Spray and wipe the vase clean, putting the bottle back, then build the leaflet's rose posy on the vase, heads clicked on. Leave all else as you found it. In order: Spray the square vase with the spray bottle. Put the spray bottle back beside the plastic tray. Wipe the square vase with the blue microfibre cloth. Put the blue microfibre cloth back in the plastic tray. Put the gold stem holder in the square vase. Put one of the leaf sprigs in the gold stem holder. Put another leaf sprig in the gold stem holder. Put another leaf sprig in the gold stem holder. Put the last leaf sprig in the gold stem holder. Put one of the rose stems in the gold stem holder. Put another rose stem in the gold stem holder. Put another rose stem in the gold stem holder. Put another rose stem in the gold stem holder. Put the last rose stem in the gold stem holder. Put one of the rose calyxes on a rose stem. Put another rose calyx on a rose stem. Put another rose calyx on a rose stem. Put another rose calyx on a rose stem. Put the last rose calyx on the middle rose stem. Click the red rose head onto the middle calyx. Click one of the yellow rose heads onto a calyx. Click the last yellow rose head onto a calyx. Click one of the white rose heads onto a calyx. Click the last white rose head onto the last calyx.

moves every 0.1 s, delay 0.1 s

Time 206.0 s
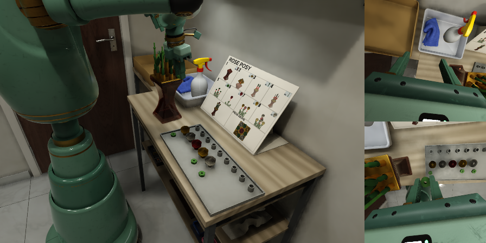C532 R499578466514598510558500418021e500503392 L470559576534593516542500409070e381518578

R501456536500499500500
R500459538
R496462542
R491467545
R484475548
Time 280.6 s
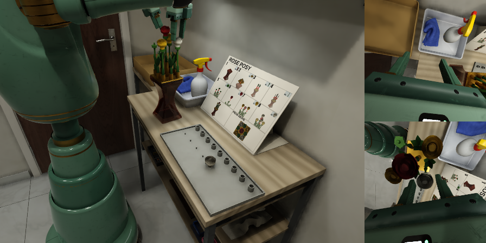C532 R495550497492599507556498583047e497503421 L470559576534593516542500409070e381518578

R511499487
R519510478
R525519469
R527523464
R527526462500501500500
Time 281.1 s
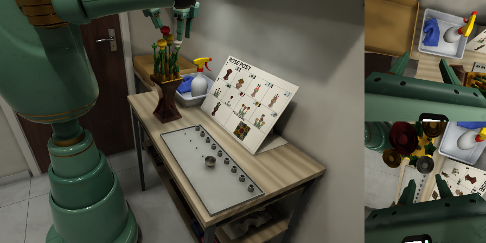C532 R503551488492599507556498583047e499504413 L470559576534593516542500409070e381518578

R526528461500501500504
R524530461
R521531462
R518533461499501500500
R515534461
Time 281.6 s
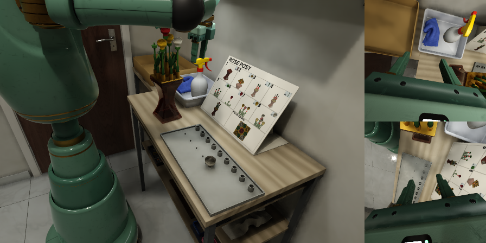C532 R518568466492599508557498582051e500517391 L470559576534593516542500409070e381518578

R512535461e494514470
R510535461
R508536460
R506535460500501500500
R505534459
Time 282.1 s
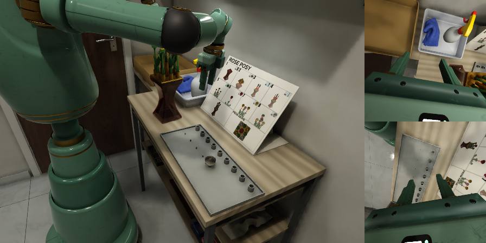C532 R523585448492599507557499582051e497523379 L470559576534593516542500409070e381518578

R505533459
R505532457499501500500
R505532457
R505533457
R504534459500500500500
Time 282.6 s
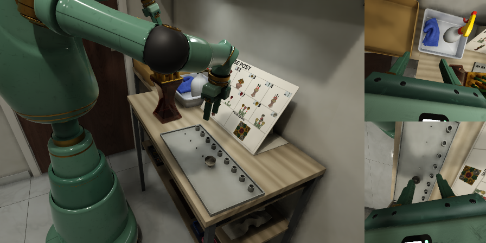C532 R527603426492599506559500581051e490529365 L470559576534593516542500409070e381518578

R503538465
R502542471
R499540484
R498534494
R498519499
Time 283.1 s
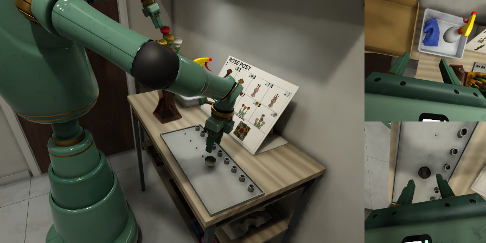C532 R528624409491599506558500581051e486536362 L470559576534593516542500409070e381518578

R499506500
hold
hold
R499512501500501500500
R498523501e502510511
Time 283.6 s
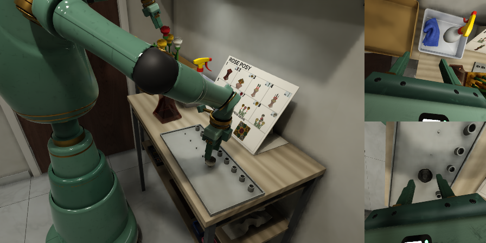C532 R528629409492599506558500581051e486538363 L470559576534593516542500409070e381518578

R497525502
R498518501
R498511501
hold
hold
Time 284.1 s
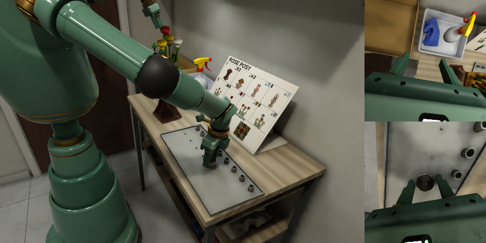C532 R527639409491599506559500581051e486543368 L470559576534593516542500409070e381518578

hold
hold
R500499499500500500460
R500499499500500500460
R500499500500500500460
R500500501500500500490
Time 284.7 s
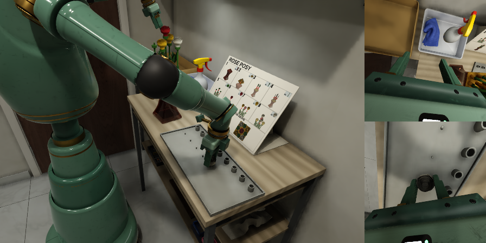C532 R527639409491599506559500581037e486543368 L470559576534593516542500409070e381518578

R499493501500500500490
R499479501500500500490
R495466507
R489459515
R484457523
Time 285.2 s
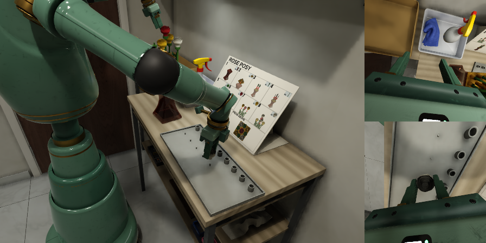C532 R526629412492599506559500581037e486539364 L470559576534593516542500409070e381518578

R481457529
R478459532500499501500
R477460534
R476460534
R476460534
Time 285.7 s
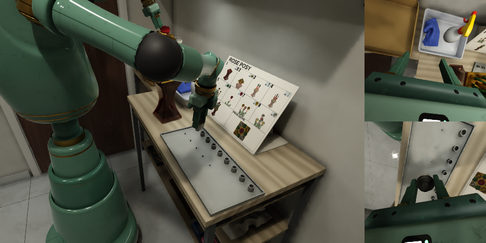C532 R515608427492599506559500581037e488531362 L470559576534593516542500409070e381518578

R476460534500499501500
R476460533e512485517
R476460532
R476458531500499500500
R476458530
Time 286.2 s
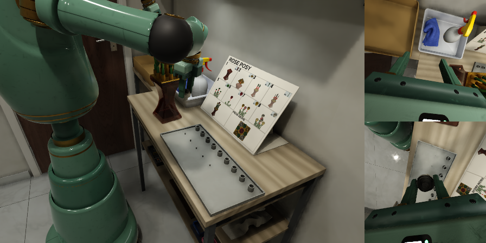C532 R502586445491599507558500582037e493524369 L470559576534593516542500409070e381518578

R476457529
R476455528
R477455527500499501500
R478455526
R479455526
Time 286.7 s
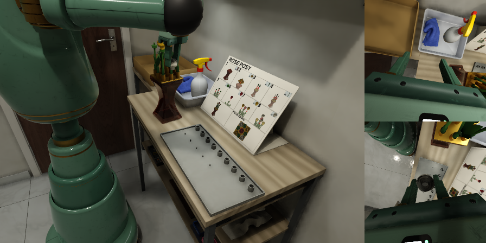C532 R490563459491599506557500582037e498513382 L470559576534593516542500409070e381518578

R478455527
R478456529500499500500
R479459532
R480465537
R481475544
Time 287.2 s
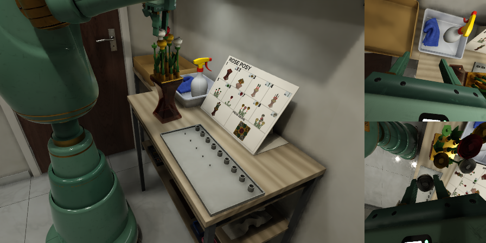C532 R478541475491599506556500583037e499497399 L470559576534593516542500409070e381518578

R484488550
R487502551
R491515547502500500500
R494523535
R497527519
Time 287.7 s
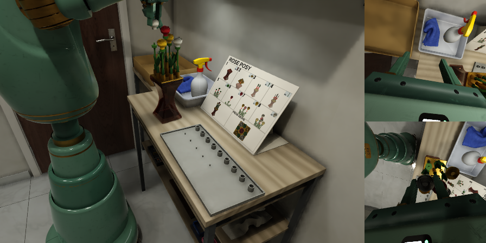C532 R471540500491599506556500583037e494492424 L470559576534593516542500409070e381518578

R500521506
R500511501
hold
hold
hold
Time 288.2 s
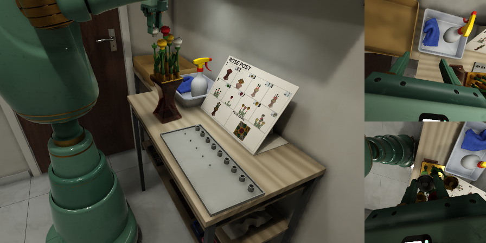C532 R471547503491599507556499583037e493498429 L470559576534593516542500409070e381518578

R499507498
R498513497
R498513498
R499510499
R499509499
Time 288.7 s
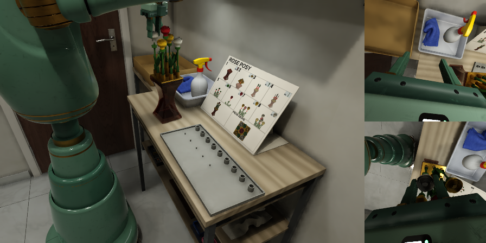C532 R470552503491599507556499583037e494501429 L470559576534593516542500409070e381518578

R499508499
R500505500
hold
hold
hold
R499504499
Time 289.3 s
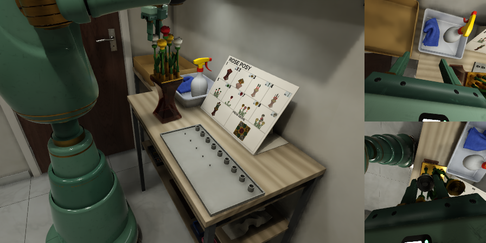C532 R470554503491599507556499583037e494503429 L470559576534593516542500409070e381518578

R499507499
R499509499
R500510500
hold
hold
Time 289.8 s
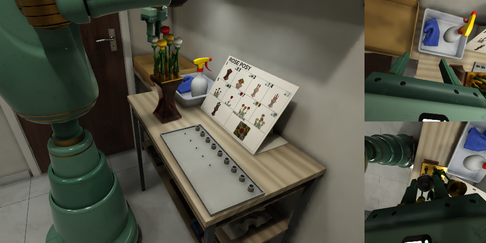C532 R470555503491599508556499583037e494504428 L470559576534593516542500409070e381518578

hold
R500502499
R500497499
R500496500
R500497500
hold
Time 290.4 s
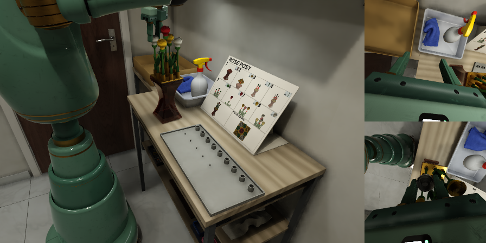C532 R470555503491599507556499583037e494503429 L470559576534593516542500409070e381518578

hold
hold
R500502500
R499503500
R499503499
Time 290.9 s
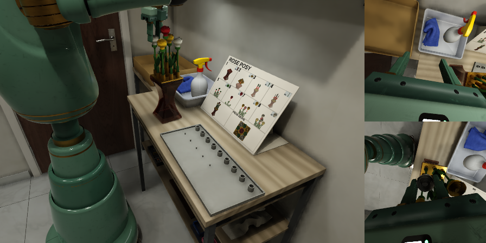C532 R470555503491599507556499583037e494503429 L470559576534593516542500409070e381518578

R499501499500500500514
R500501499500500500510
R500501500
R500500500
R500497500
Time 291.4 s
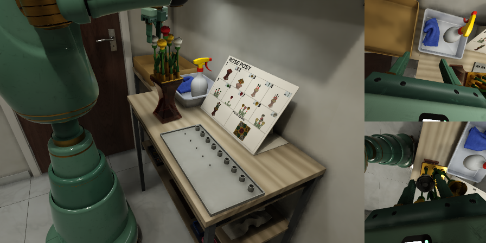C532 R470555503491599507556499583047e494504429 L470559576534593516542500409070e381518578

R501487499
R502476498
R501475496
R499480494
R493483487
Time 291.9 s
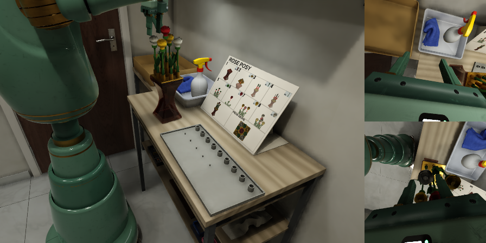C532 R471547502491599507556499583047e494499428 L470559576534593516542500409070e381518578

R487484478
R481484468
R477483462
R474485459
R475488460
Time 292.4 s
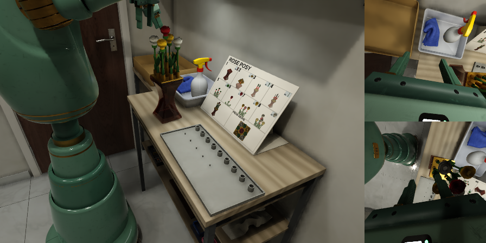C532 R462538487492599508556498583047e495491418 L470559576534593516542500409070e381518578

R479490466
R485492475
R491496486
hold
hold
